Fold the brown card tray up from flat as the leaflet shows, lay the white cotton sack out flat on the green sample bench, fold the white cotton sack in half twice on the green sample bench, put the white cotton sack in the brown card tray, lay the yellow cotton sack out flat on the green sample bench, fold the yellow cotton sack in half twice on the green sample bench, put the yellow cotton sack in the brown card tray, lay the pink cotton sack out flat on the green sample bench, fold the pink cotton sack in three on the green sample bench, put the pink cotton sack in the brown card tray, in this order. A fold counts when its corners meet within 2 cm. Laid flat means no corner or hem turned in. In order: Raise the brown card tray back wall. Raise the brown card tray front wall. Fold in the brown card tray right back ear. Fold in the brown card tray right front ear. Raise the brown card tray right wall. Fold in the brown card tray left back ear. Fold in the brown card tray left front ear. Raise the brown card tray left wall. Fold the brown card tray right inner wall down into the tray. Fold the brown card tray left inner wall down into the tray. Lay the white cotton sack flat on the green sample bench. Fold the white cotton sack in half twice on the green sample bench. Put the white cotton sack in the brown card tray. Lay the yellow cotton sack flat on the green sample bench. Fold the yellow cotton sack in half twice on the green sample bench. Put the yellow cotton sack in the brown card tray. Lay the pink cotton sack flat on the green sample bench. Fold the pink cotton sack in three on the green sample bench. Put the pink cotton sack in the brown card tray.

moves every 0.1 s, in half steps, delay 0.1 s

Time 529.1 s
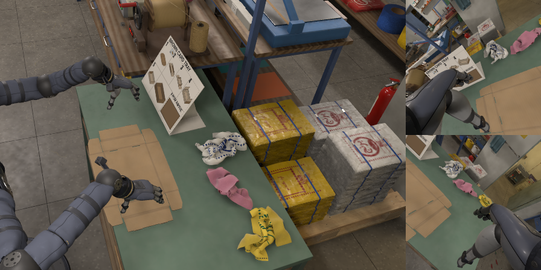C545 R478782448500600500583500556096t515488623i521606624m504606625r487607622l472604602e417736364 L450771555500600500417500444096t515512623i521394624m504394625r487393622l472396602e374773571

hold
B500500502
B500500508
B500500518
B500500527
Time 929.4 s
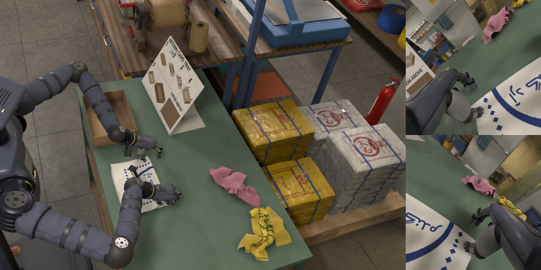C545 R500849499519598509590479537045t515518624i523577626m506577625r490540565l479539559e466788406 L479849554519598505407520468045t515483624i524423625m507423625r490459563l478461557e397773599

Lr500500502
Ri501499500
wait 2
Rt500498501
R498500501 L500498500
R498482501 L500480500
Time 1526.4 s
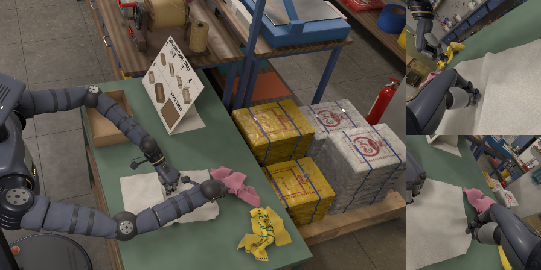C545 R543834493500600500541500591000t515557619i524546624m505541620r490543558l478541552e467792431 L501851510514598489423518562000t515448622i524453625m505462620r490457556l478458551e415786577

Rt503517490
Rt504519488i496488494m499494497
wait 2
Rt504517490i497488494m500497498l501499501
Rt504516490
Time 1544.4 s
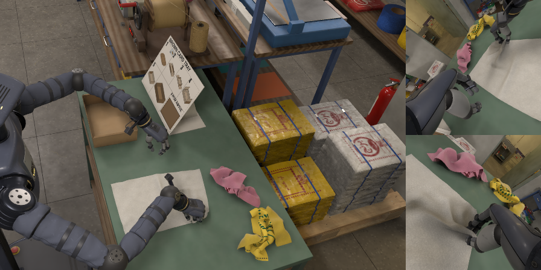C545 R526851482500600500596500527006t515531625i524552626m506553626r490540566l478540559e462799405 L485821541500600501403500524020t515471624i523436625m507436625r490460566l478461560e399782596

R501508497t500507499i499498499m500497499
R499500498t501516496i498495498m500495497r500501498l500500499
R499480498t502525492i497492496m499491494r500500497l501500497
R500456500t502527490i497490496m499488493r500500497
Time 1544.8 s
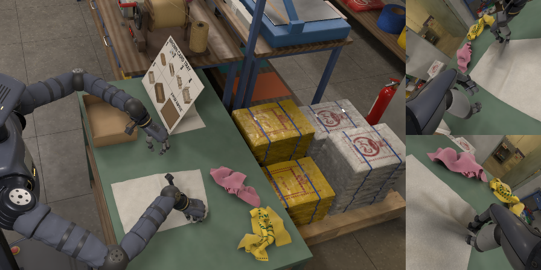C545 R526850482500600500596500527001t516534624i524549625m507552626r490540565l478540558e462799405 L485822541500600501403500524020t515471624i523436625m507436625r490460566l478461560e399782596

R500438500r500500497
R500432500i497489495r500500497l500500498
R500442500i496488495r500500497l500500498
R500460500m496488494r500500497l500501498
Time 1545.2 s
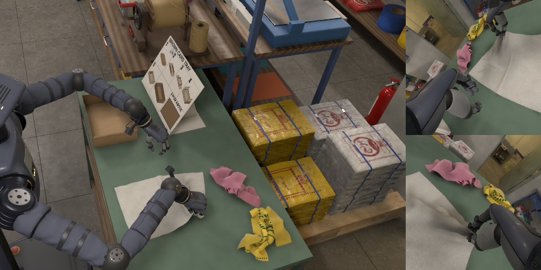C545 R526837482500600500596500527000t515538624i525549625m509551626r490540561l479540555e463794404 L485822541500600501403500524020t515471624i523436625m507436625r490460566l478461560e399782596

R500480500r500500497l500501498
Rl500501498
Rr500501498l500501498
Rl500501498
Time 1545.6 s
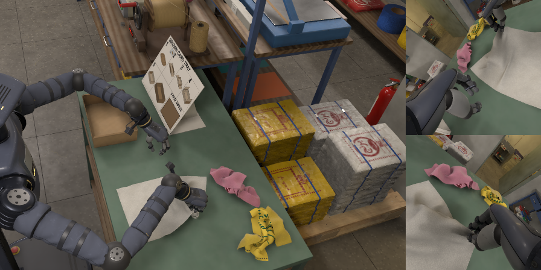C545 R526833482500600500596500527000t514538624i523550626m502548624r491540558l479541553e464792404 L485822541500600501403500524020t515471624i523436625m507436625r490460566l478461560e399782596

hold
Rr499501499
hold
R500500500500498500500r499501499 L502500499
R497498499500488500500r500502499 L509502500500504500500
R497494499500478500500 L521506501502508499500
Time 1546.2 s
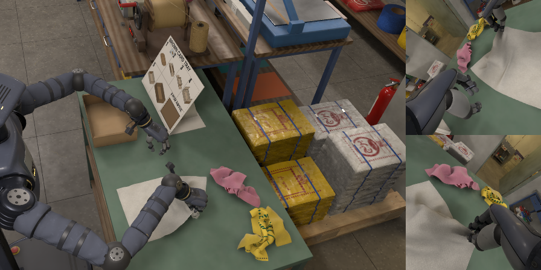C545 R526833482500600500596500529000t514538624i523550626m502548624r490542556l478542551e464792404 L486822541500600501403500525020t515471624i523436625m507436625r490460566l478461560e399782596

R496492500500466500500e497488481 L532510502504514498500
R496490500500454500500e496486479 L542512503504518498500
R495490498500450500500e494492480 L547514503504518498500
R495488498501450502500e498490487 L548514502504518498500
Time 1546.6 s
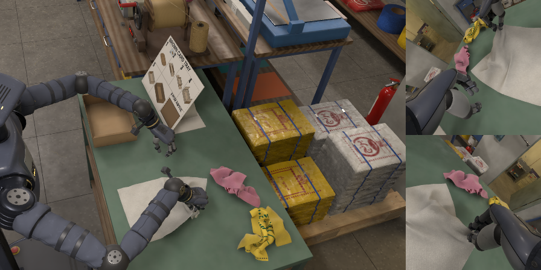C545 R525832482500600500584500555000t514538624i523550626m502547624r490543556l478542551e463791401 L494824542501600503406500535020t515471624i523436625m507436625r490460566l478461560e402783593

R493490499501448502500 L547514503504518498500
R493488499500448500500 L547512503503518496500
R493490499500450500500 L547514503503518496500
R493490499500452500500 L545512504505516497500
